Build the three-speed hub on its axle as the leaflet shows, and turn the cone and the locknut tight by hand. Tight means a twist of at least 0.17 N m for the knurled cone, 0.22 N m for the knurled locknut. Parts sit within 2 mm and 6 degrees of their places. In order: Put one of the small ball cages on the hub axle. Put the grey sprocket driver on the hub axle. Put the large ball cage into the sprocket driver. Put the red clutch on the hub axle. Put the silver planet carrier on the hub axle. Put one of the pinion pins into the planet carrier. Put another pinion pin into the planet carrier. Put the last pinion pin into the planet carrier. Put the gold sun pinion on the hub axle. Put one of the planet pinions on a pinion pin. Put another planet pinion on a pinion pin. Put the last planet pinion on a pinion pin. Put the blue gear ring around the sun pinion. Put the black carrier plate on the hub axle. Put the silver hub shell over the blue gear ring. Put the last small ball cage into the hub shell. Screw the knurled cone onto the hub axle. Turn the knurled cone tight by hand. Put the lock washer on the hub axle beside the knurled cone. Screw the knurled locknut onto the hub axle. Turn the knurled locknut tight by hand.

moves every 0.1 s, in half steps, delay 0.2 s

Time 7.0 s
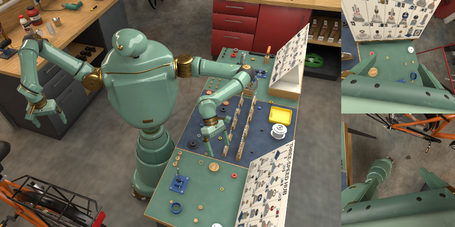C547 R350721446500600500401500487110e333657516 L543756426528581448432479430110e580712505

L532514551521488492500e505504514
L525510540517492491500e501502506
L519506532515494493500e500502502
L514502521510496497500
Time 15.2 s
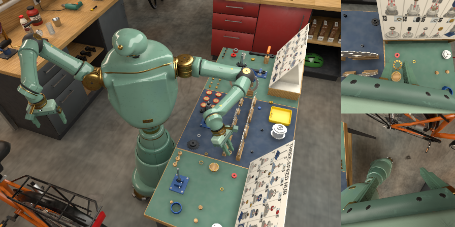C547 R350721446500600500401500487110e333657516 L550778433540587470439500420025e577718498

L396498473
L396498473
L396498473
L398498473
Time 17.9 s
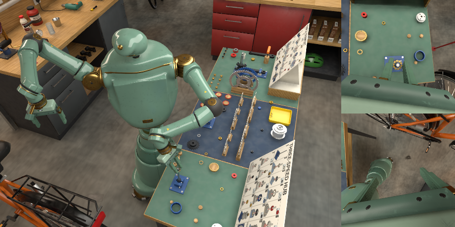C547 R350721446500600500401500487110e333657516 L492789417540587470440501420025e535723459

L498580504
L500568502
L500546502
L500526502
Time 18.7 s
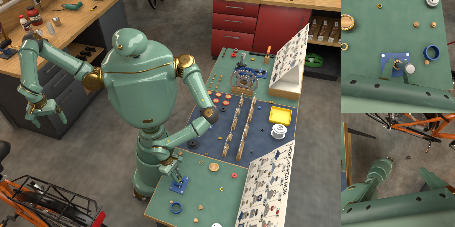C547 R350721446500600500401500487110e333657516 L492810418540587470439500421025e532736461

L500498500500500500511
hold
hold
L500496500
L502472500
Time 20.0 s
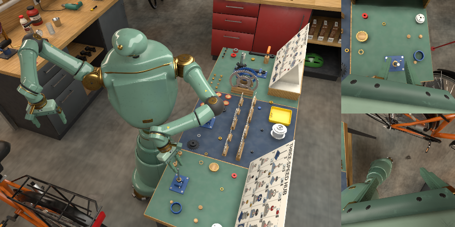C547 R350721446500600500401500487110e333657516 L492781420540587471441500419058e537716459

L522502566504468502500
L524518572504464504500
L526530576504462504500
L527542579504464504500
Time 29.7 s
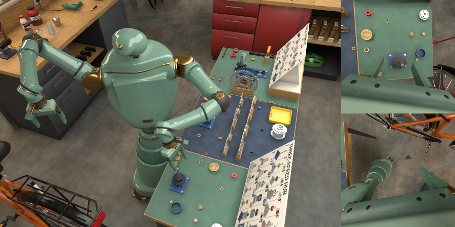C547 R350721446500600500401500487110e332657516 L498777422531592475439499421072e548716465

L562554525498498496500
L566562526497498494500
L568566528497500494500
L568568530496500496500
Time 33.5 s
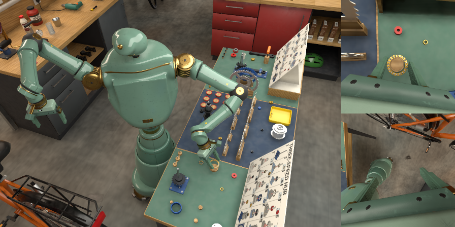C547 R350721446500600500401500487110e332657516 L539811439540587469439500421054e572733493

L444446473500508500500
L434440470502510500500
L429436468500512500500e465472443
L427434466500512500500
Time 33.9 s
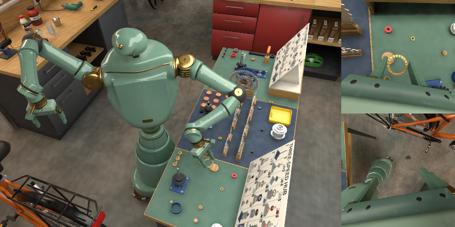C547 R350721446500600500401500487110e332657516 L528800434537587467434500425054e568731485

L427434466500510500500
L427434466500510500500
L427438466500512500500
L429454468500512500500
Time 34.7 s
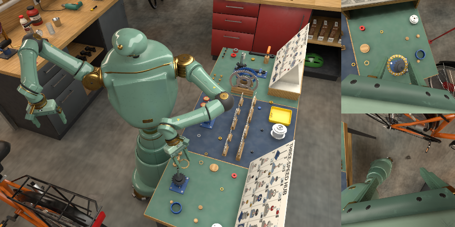C547 R350721446500600500401500487110e333657516 L496779419532587462422501437054e546719464

L486562495
L498578500
L502584500
L502570502
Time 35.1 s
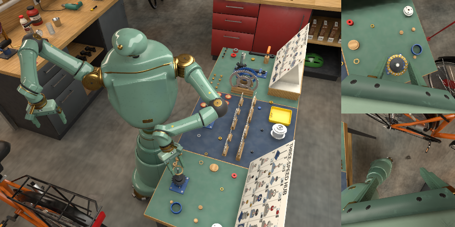C547 R350721446500600500401500487110e332657516 L491792417531587461421500439054e541728462

L502550504
L502526502
hold
hold
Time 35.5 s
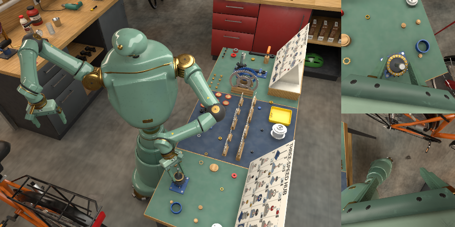C547 R350721446500600500401500487110e332657516 L491803417531587460421500439054e540735464

L502502502
L502506502
L502510502
L500514502
L500510502
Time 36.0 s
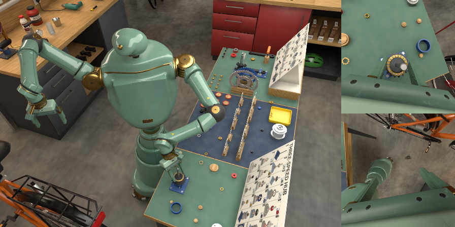C547 R350721446500600500401500487110e332657516 L491804417530587460421500439054e540736464

hold
hold
L500506500
L500512500
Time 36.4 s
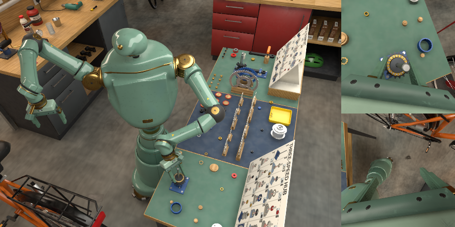C547 R350721446500600500401500487110e332657516 L491806417530587460421500439054e540737464

L500510500
hold
L500500502
hold
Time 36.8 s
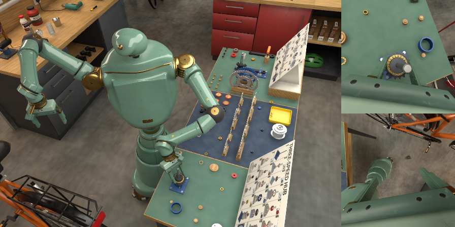C547 R350721446500600500401500487110e332657516 L491808417530587460421500439054e539738464

L500500502500500500514
L500500500500500500511
hold
hold
L500494502
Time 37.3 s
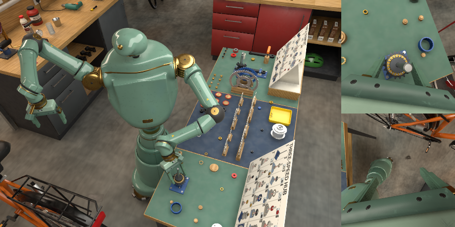C547 R350721446500600500401500487110e332657516 L491808417530587460421500439065e539738464

L500470502
L502440500
L502414500
L502400500
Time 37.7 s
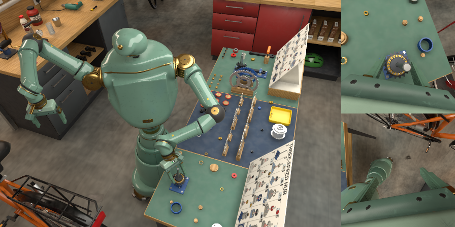C547 R350721446500600500401500487110e332657516 L491803417530587460421500439065e540734464

L502400500
L504408500
L514430501502498498500
L526456504502496500481
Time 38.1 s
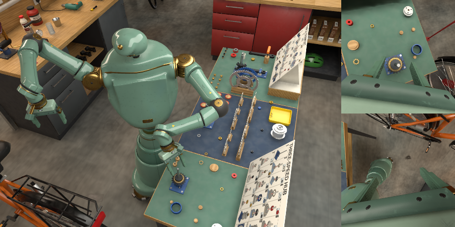C547 R350721446500600500401500487110e332657516 L492782417530586460421499439065e543721462

L544492506500494500500
L564524508500494500500
L579546511500492500500
L589552512500490500500
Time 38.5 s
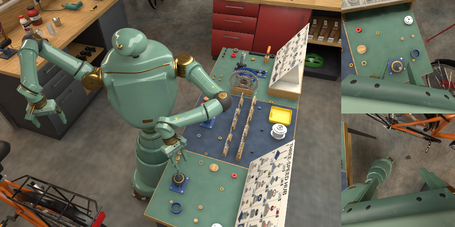C547 R350721446500600500401500487110e332657516 L499776418531587461423500437046e551719467

L593556512500490500500
L593556512500492498500
L593556512500492498500
L593556514500490500500
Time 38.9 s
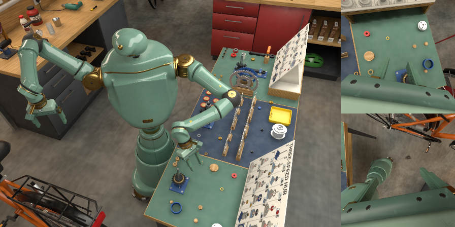C547 R350721446500600500401500487110e332657516 L519788420534587464427500431046e563726478

L593556514500490500500
L591556514498490500500
L593554514498490500500
L591552514500490500500
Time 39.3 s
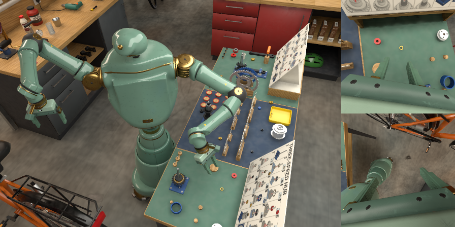C547 R350721446500600500401500487110e332657516 L540801423537587467432500426046e571731490

L583548511500492500500
L574544508500492500500
L550534506
L528522504498498500500
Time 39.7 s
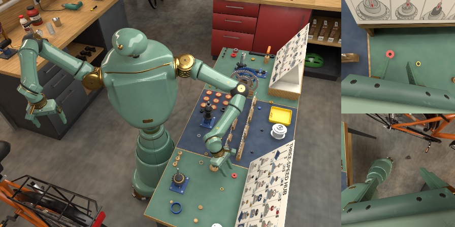C547 R350721446500600500401500487110e332657516 L559813426539587469438500422046e574733497

L510512503
hold
hold
L500498500
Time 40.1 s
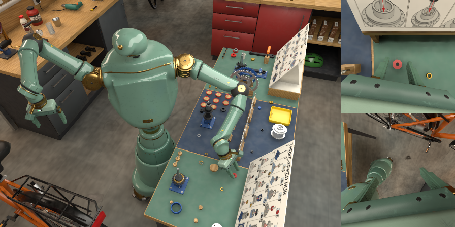C547 R350721446500600500401500487110e332657516 L565817426540587469439500421046e574734498

L500502500
L500516500
L500528500
L500520500
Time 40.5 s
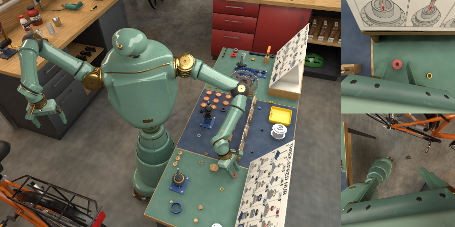C547 R350721446500600500401500487110e332657516 L565819426540587469439500421046e574735498

L500506500
hold
hold
L500500500500500500474
hold
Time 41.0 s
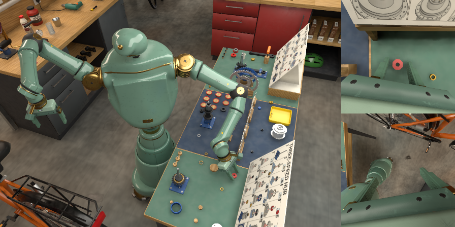C547 R350721446500600500401500487110e332657516 L565821426540587469439500421046e573736497

hold
hold
L500496500
L500482502500500500491
L500466502
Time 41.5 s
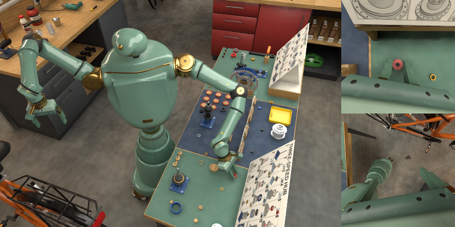C547 R350721446500600500401500487110e332657516 L565822426540587469439500421027e573736497

L500464500
L500470500
L500484500
hold
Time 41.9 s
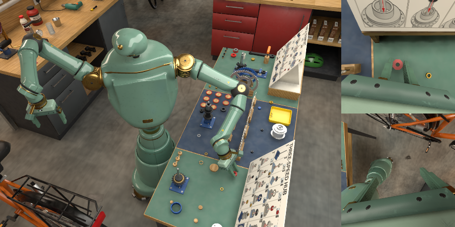C547 R350721446500600500401500487110e332657516 L565815426540586469439500421027e575733499

hold
hold
L488488499500504500500
L474474496500508500500
L451464492500514500500e499484490
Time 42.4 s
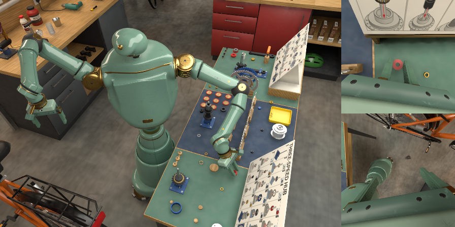C547 R350721446500600500401500487110e332657516 L565814426540587469439500421027e575733499

L429458490502520500500
L417450489502526500500
L409446488500528500500
L407444488500528500500
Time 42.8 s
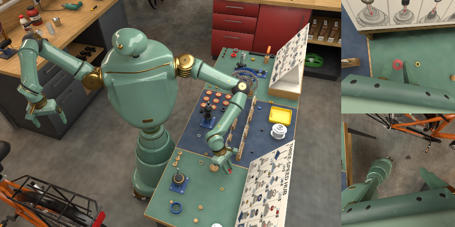C547 R350721446500600500401500487110e332657516 L552805424535587465429500429027e574730496

L405446488500528500500
L405446488500528500500
L405446490500530500500
L405446490500530502500e472478455
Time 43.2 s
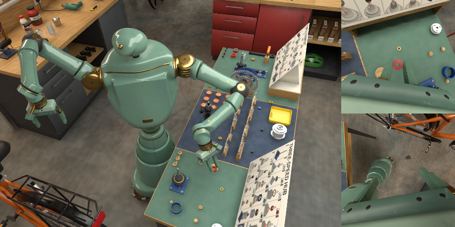C547 R350721446500600500401500487110e332657516 L531793422527587458415500447027e570727488

L405448488500528502500
L403454488502528500500
L405462490500530500500
L416478491500526500500
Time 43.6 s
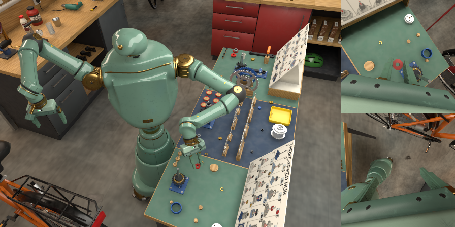C547 R350721446500600500401500487110e333657516 L510781419517587453406500467027e563723477

L434494494500520500500
L456510496500514502500
L476520498500508502500
L490514501
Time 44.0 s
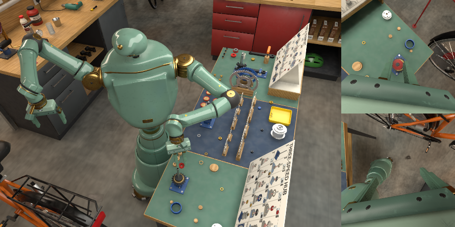C547 R350721446500600500401500487110e332657516 L493778418508587451401501484027e555723470

L498504502
hold
hold
L502502498
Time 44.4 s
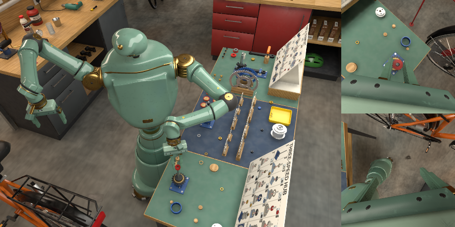C547 R350721446500600500401500487110e332657516 L491781417507587451401500487027e554725470

L502506498
L500510500
L500512500
L500508500
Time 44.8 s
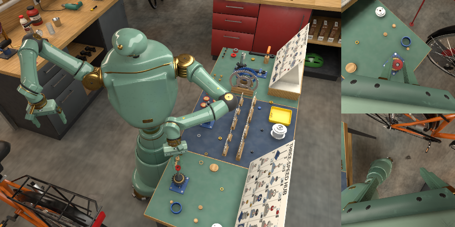C547 R350721446500600500401500487110e332657516 L491782417507587451401500487027e554726470

hold
hold
hold
L500522500
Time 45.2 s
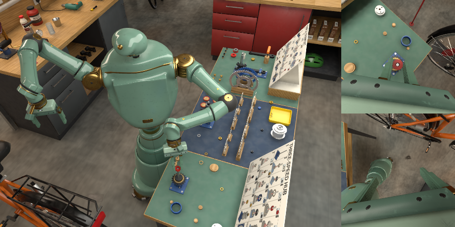C547 R350721446500600500401500487110e332657516 L491783417507587451401500487027e554726470

L500546500
L502562500
L502566500
L500558500
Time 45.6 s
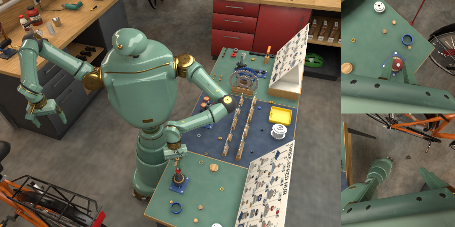C547 R350721446500600500401500487110e332657516 L491792417507587451401500487027e553731471

L500546500
L502530500
L502516500
L502506500
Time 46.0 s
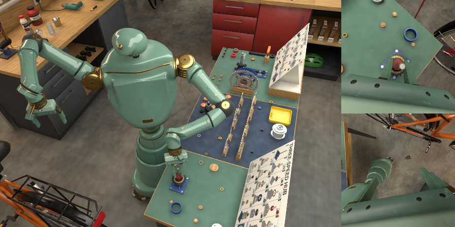C547 R350721446500600500401500487110e332657516 L491803417507587451401500487027e552737472

L502502500
hold
hold
L500500500500500500514
L500500500500500500510
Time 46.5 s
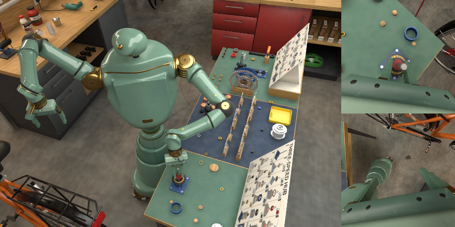C547 R350721446500600500401500487110e332657516 L491804417507587451401500487027e552738472

hold
hold
hold
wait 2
L500474500
